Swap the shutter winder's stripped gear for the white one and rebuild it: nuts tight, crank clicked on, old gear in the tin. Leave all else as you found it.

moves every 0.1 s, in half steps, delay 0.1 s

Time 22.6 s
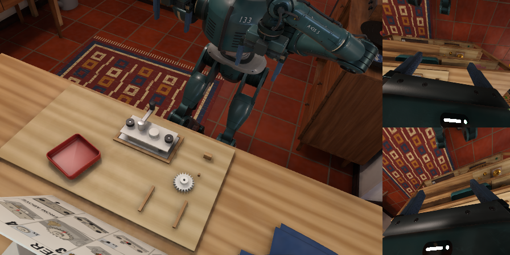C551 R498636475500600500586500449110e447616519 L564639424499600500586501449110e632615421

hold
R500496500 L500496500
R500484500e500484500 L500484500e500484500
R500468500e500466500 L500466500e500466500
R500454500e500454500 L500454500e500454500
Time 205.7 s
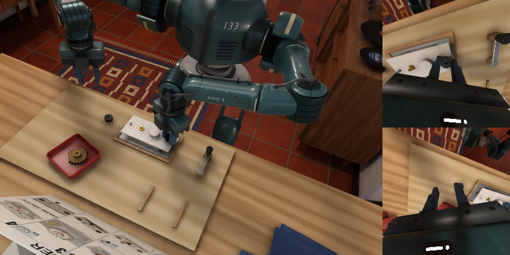C551 R438656416500600500599500515037e405610482 L501674380500600501555501417025e574608363

L502504498500596500500e502506498
L502504498500596500500
L502504498500594500500
L502504498500596500500
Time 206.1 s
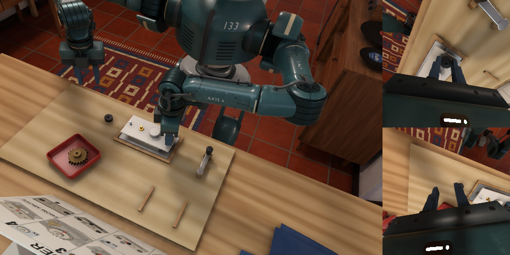C551 R438656416500600500599500515037e405610482 L501674380500600501479501402025e574610363

L502504498500596500500e502508498
L502502498500596500500
L502502498500596500500
L502502498500596500500e502508498
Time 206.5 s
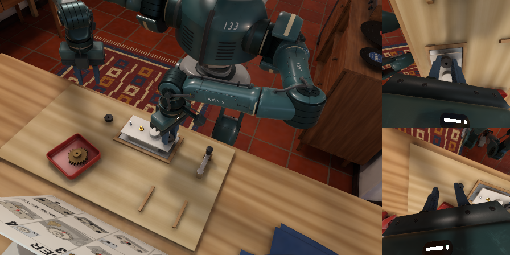C551 R438656416500600500599500515037e405610482 L501674380500600500421501439025e575612362

L502502498500596500500
L500502498500596500500
L500502498500596500500e498506500
L500502498500596500500
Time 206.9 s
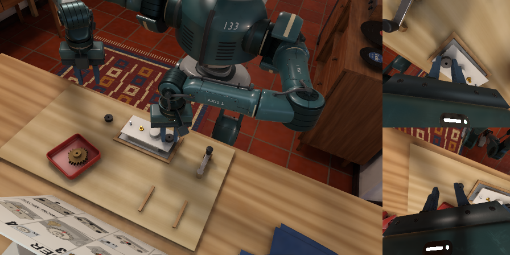C551 R438656416500600500599500515037e405610482 L502674380501600500400501505025e575614362

L500502498500596500500
L500502498500596500500e500502500
L500502498500596500500
L500502498500596500500
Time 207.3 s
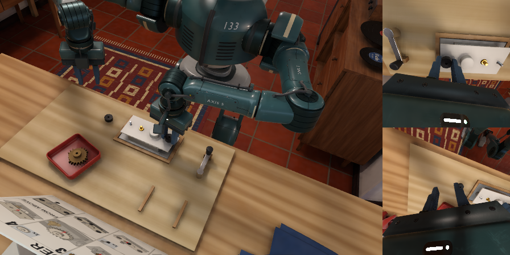C551 R438656416500600500599500515037e405610482 L502674380500600500427501568025e575614362

L500502498500598500500
L500502498500594500500
L500502500500576500500e500500500
L500502500500554500500
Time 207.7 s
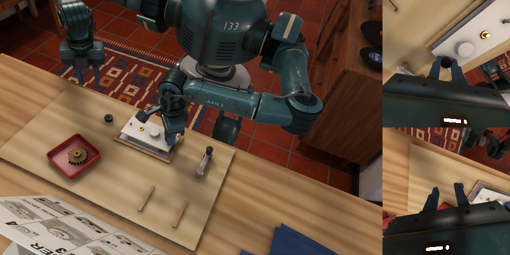C551 R438656416500600500599500515037e405610482 L502674380500600500483500599025e575616362

L500502500500530500500
L500502500500512500500
hold
hold
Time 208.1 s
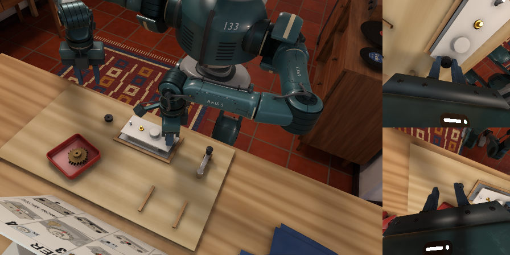C551 R438656416500600500599500515037e405610482 L502674380500600499498501600025e575616362

L500502500500498500514
L500502500500498500509
hold
hold
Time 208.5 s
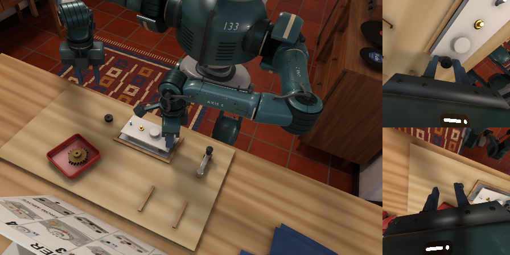C551 R438656416500600500599500515037e405610482 L502675379500600500497500600039e575616362

hold
hold
hold
hold
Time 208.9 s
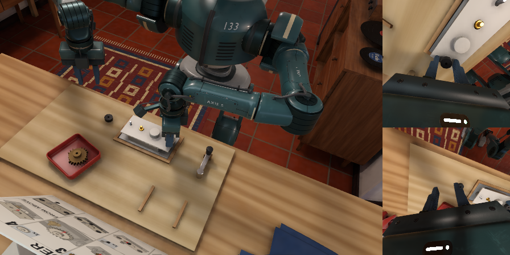C551 R438656416500600500599500515037e405610482 L502675380500600499497501600034e575616362

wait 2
L500500500500496500500
L500500500500478500500
L500500500500454500500
L500500500500424500500
L500500500500402500500e502490500
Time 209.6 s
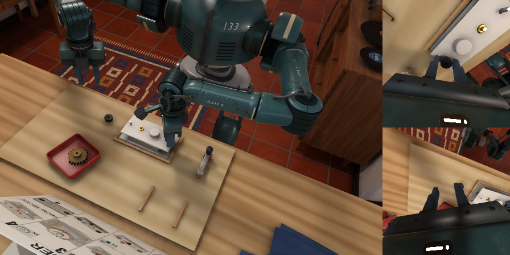C551 R438656416500600500599500515037e405610482 L502675380500600500474501597034e575616362

L500500500500392500500
L500500500500392500500
L500500500500390500500
L500498500500390500500e498490502
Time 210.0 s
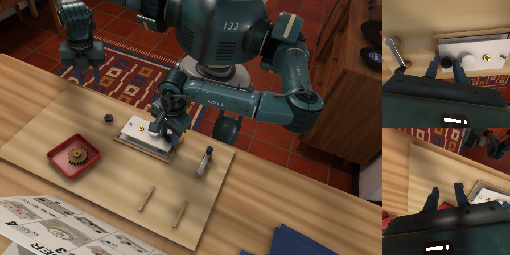C551 R438656416500600500599500515037e405610482 L502675380500600500413501550034e575615362

L500498500500390500500
L500500500500390500500e500486502
L500502500500390500500
L500500500500392500500
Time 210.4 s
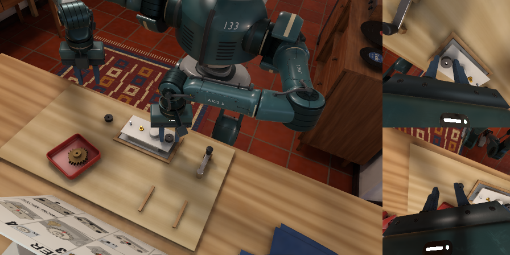C551 R438656416500600500599500515037e405610482 L502675380500600500404500471034e575612362

L500498500500390500500
L500500500500390500500e500488502
L500500500500390500500
L500500500500390500500
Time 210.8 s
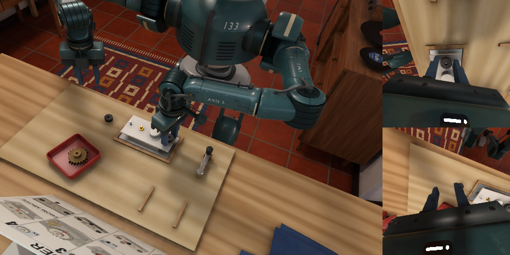C551 R438656416500600500599500515037e405610482 L502674380500600500445500416034e575611362

L500500500500390500500e500488502
L500500500502390500500
L500500500502390500500
L500500500500388500500e497486503
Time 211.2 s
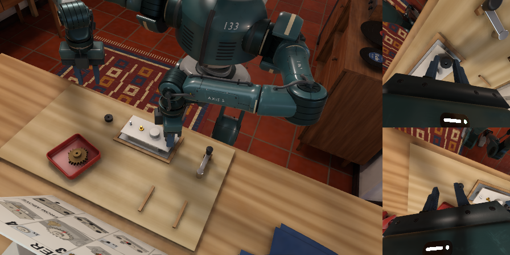C551 R438656416500600500599500515037e405610482 L501674380500600501532501405034e574609363

L500500500500390500500
L500500500500390500500
L502500498500390500500e499484504
L500500500500388500500
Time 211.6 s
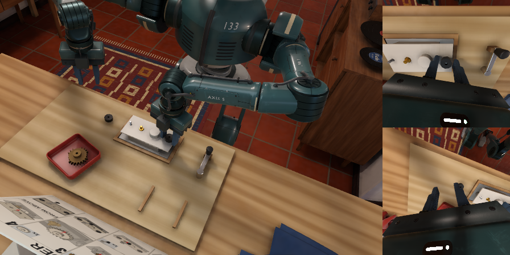C551 R438656416500600500599500515037e405610482 L502675379499600500591501458034e574606364

L500500500500390500500
L500500500500390500500e499484504
L500500500500390500500
L500500502500394500500
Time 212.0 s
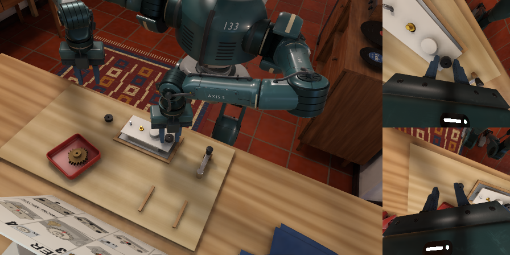C551 R438656416500600500599500515037e405610482 L502674379500600500593501537034e573602365

L498502500500412500500e495486505
L498500500500436500500
L500500500500466500500
L502500500500488500500
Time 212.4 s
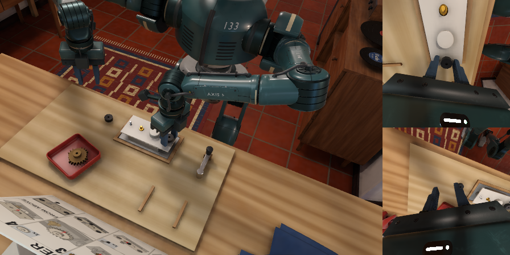C551 R438656416500600500599500515037e405610482 L502674379500600500558500581034e573600365

hold
L500500500500500502496
hold
L500500500500500500496
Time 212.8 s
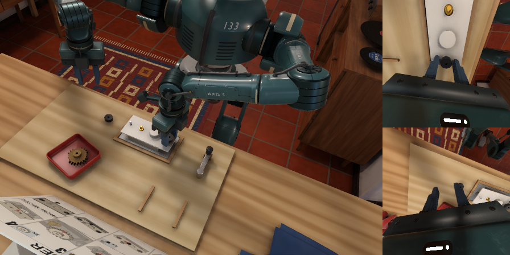C551 R438656416500600500599500515037e405610482 L502675379499600499556501583030e573600365

L500500500500500498496
L500500500500502500496
L500500500500502500496
L500500500500500500500
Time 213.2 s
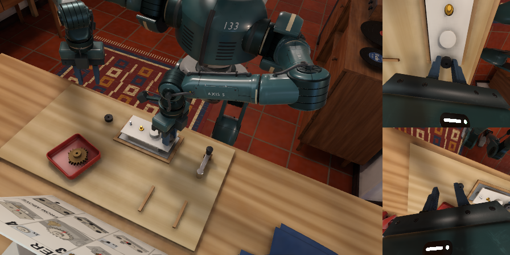C551 R438656416500600500599500515037e405610482 L502675379499600499557501582026e573600365

L500500500500500500496
hold
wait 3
L500500500500522500505
L500500500500548500500
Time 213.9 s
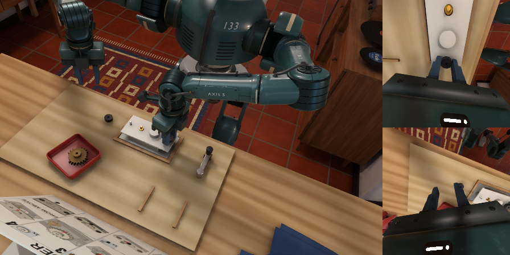C551 R438656416500600500599500515037e405610482 L502675379500600499561501579025e573601365

L500500500500576500500
L500500500500598500500e503510497
L500500500500608500500
L500500500500610500500
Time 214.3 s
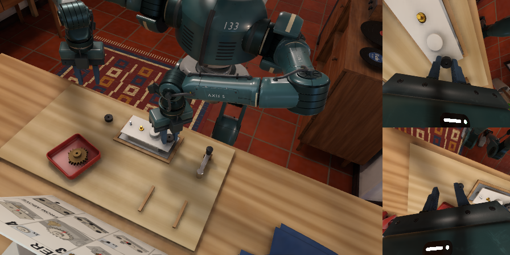C551 R438656416500600500599500515037e405610482 L502675379499600500597501525025e574603364

L502500500500610500500e503514497
L502500500500610500500
L502500500500612500500
L502500500500612500500e503512497
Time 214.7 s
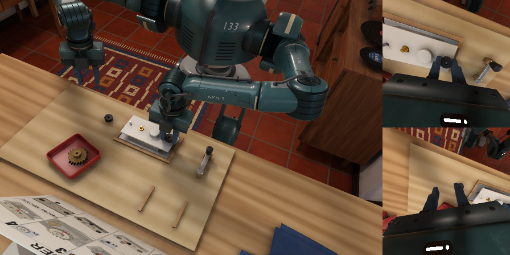C551 R438656416500600500599500515037e405610482 L501675379499600500585501447025e574607363

L502500500500610500500
L502500500500610500500
L502498500500608500500e502506498
L502498500500610500500
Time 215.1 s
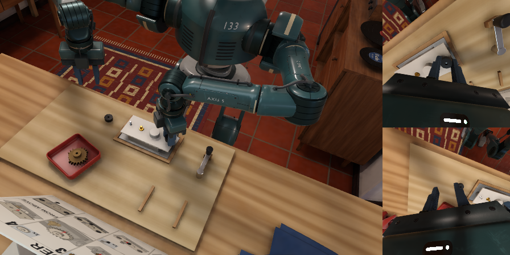C551 R438656416500600500599500515037e405610482 L501675380500600501521501402025e574609363

L502500500500610500500
L502500500500610500500
L502500500500612500500e498506500
L502500500500610500500
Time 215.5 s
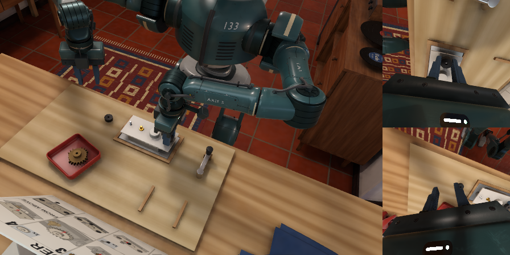C551 R438656416500600500599500515037e405610482 L501675380500600501444501417025e574612362

L502500500500610500500
L502500498500610500500
L502500498500610500500e500502500
L500500498500610500500
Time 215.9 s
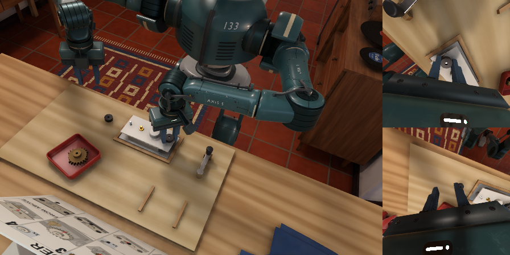C551 R438656416500600500599500515037e405610482 L502675380500600500401500483025e575613362

L500500498500610500500
L500500498500610500500
L500500498500610500500e500502500
L500500498500612500500
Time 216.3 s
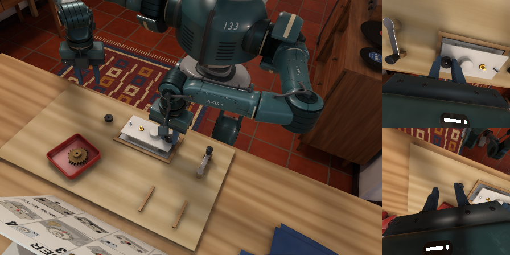C551 R438656416500600500599500515037e405610482 L502675380500600500420500560025e575615362

L500500498498610500500
L500502498500606500500
L500502498500588500500e500500500
L500502498500564500500
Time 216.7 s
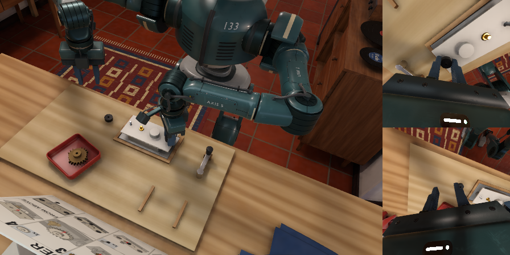C551 R438656416500600500599500515037e405610482 L502675380500600500481500598025e575616362

L500502498500536500500
hold
hold
L500502498500500500515
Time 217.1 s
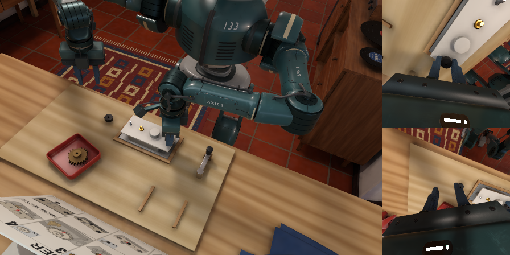C551 R438656416500600500599500515037e405610482 L502675380500600500497500600025e575616362

L500502498500500500509
hold
hold
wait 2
L500500502500496500500
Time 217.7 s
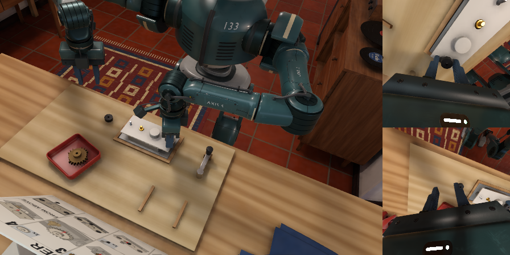C551 R438656416500600500599500515037e405610482 L502675379500600500497500600034e575616362

L500498502500476500500
L500498500500452500500
L500500500500424500500
L500500500500402500500
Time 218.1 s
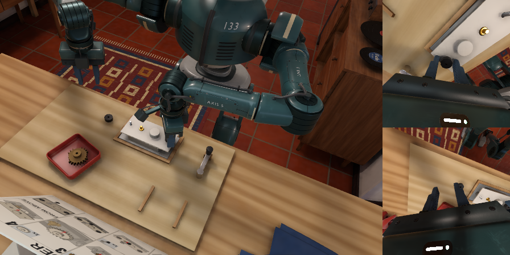C551 R438656416500600500599500515037e405610482 L502675379500600500465500594034e575616362

L500500500500392500500e498490502
L500500500500392500500
L500500500500390500500
L500500500500390500500e498490502
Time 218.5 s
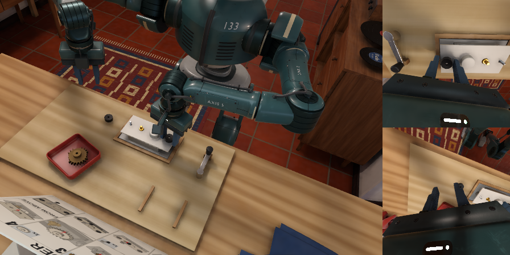C551 R438656416500600500599500515037e405610482 L502675380500600500409500540034e575615362

L498500500500390500500
L498500500500390500500
L500500500500390500500e498492502
L502500500500390500500
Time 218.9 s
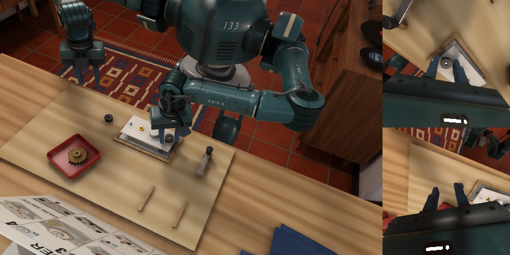C551 R438656416500600500599500515037e405610482 L502675380500600500408500462034e575613362

L500498502500390500500
L500500500500390500500e500488502
L500500500500390500500
L502500500500390500500
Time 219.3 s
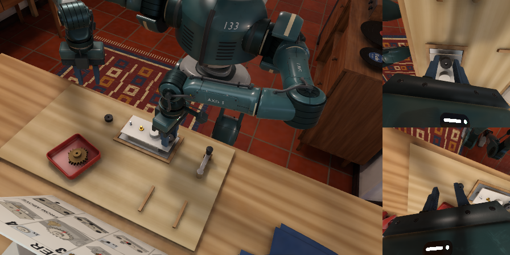C551 R438656416500600500599500515037e405610482 L502675380500600500463500407034e575611362

L500500500502390500500e500490502
L500500500502390500500
L500498500500390500500
L500500500500390500500e497486503
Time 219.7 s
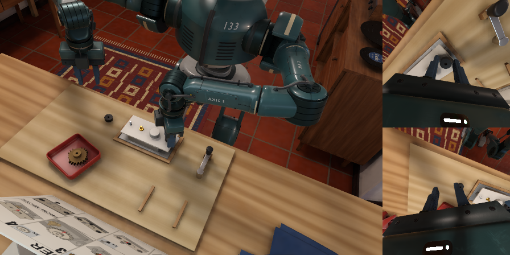C551 R438656416500600500599500515037e405610482 L501675380499600500542501409034e575609363

L500500500500390500500
L500500500500388500500
L500500500500390500500e495488503
L500500500500390500500
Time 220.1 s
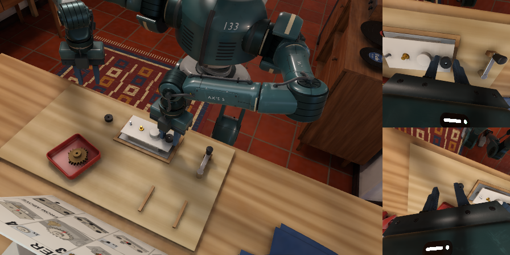C551 R438655416500600500599500515037e405610482 L502675379500600500595500468034e574606364

L500500500500390500500e499484504
L500500500502392500500
L500500500500390500500
L500500500500392500500e497482505
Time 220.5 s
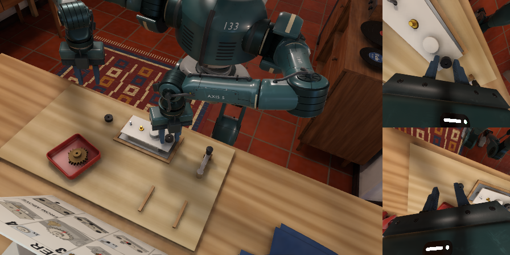C551 R438656416500600500599500515037e405610482 L502675379500600500589500545034e573604364

L500500500500410500500
L500500500500436500500
L500500500500466500500
hold
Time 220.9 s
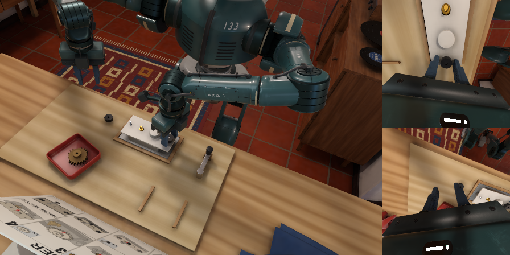C551 R438656416500600500599500515037e405610482 L502675379500600500557500582034e573601365

hold
L500500500500500500496
hold
L500500500500500500496
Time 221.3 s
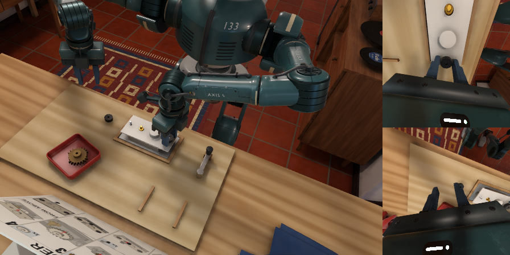C551 R438656416500600500599500515037e405610482 L502675379500600500556500583030e573601365

hold
L500500500500500500496
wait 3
L500500500500500500496
hold
hold
L500500500500524500500
L500500500500550500500
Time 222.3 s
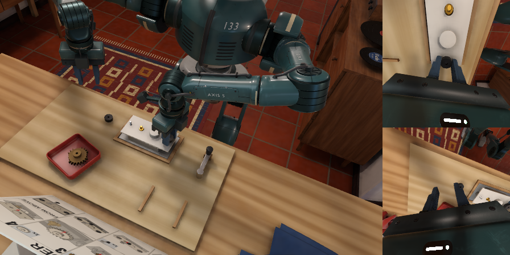C551 R438656416500600500599500515037e405610482 L502675379500600500557500582025e573602365

L500500500500576500500e503508497
L500500500500596500500
L500500500500608500500
L500500500500610500500e503512497
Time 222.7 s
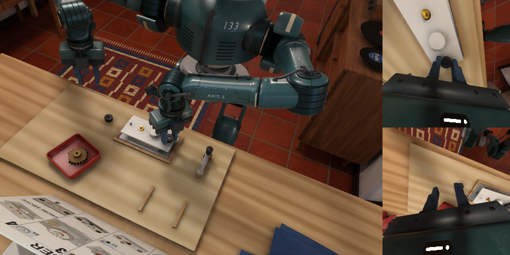C551 R438656416500600500599500515037e405610482 L502675379500600500594500535025e573605364

L500500500500610500500
L502500500500610500500
L502500500500612500500e505512497
L502500500502612500500
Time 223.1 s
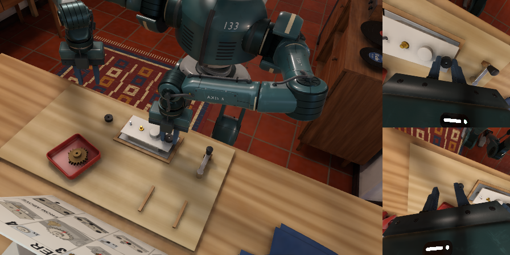C551 R438656416500600500599500515037e405610482 L501675379500600500590500456025e574607363

L502500500502610500500
L502500500500608500500e505508497
L502500500500610500500
L502500500500610500500
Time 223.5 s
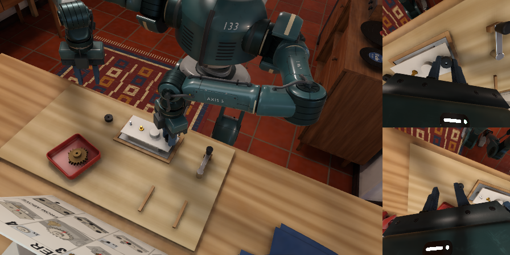C551 R438656416500600500599500515037e405610482 L501675380500600500531501405025e574610363

L502500498500610500500e502508498
L502500498500610500500
L502500498500612500500
L502502498500610500500e502508498
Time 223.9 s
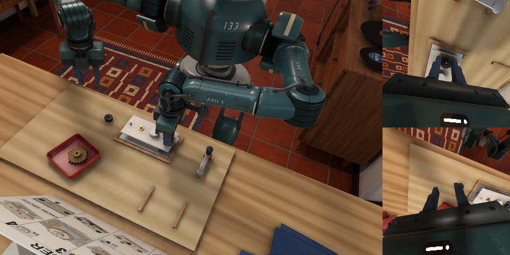C551 R438656416500600500599500515037e405610482 L501675380500600500452500412025e574612362

L502502498500610500500
L502502498500610500500
L502502498500610500500
L500502498500610500500e498506500
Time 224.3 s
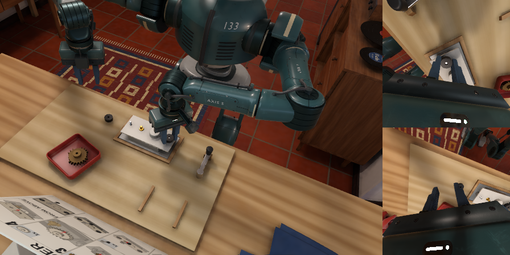C551 R438656416500600500599500515037e405610482 L502675380500600500404500474025e575614362

L501502496500610500500
L501500496500608500500
L500500498498610500500e500502500
L500500498498612500500
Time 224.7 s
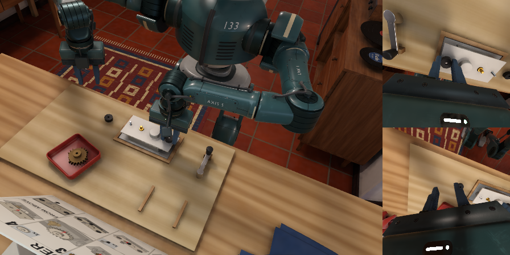C551 R438656416500600500599500515037e405610482 L502675380500600500414500551025e575615362

L500500498500612500500
L498500498500606500500e498506500
L498500498500588500500
L498500498500562500500
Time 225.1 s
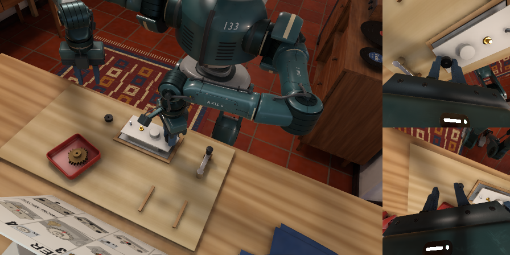C551 R438655416500600500599500515037e405610482 L502675380500600500475500597025e575617362

L498500500500534500500
hold
L498500500500502500500
hold
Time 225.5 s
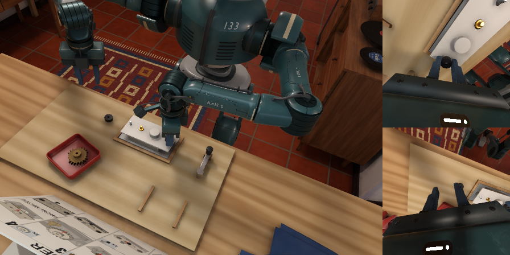C551 R438656416500600500599500515037e405610482 L502675380500600500497500600025e575617362

hold
L498500500500500500515
L498500500500500500509
hold
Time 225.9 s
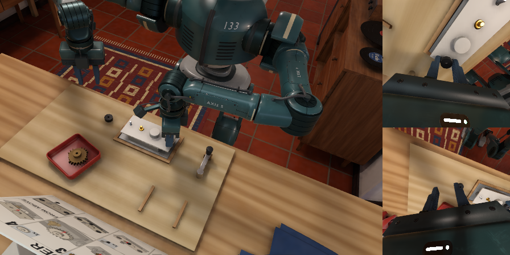C551 R438656416500600500599500515037e405610482 L502675379500600500497500600037e574617362

hold
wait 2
L500500500500496500500
L500500500500476500500
L500500498500452500500e502492500
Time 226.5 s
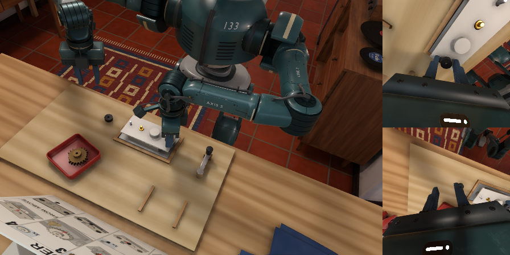C551 R438656416500600500599500515037e405610482 L502675379500600500494500600034e574617362

L500500498500426500500
L500500500498404500500
L502500500500392500500e502492500
L502500500500390500500
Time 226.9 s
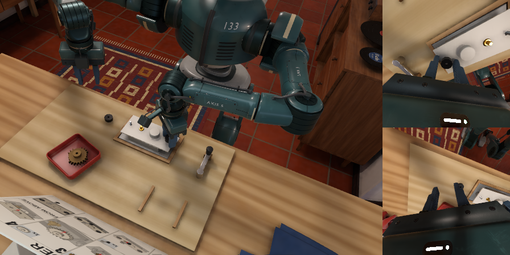C551 R438656416500600500599500515037e405610482 L502675380500600499440501580034e575615362

L500500500500390500500
L500500502500390500500e498492502
L500500502500390500500
L502500500500390500500
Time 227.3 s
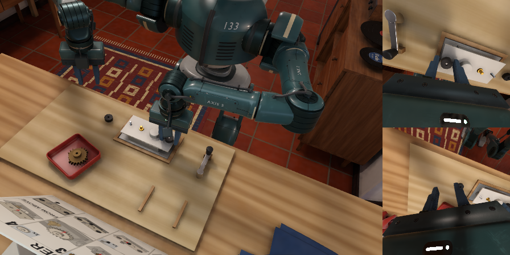C551 R438656416500600500599500515037e405610482 L502675380500600500401500512034e575614362

L500502500500390500500e498490502
L500502500500390500500
L500500500500390500500
L500498500500388500500e500488502
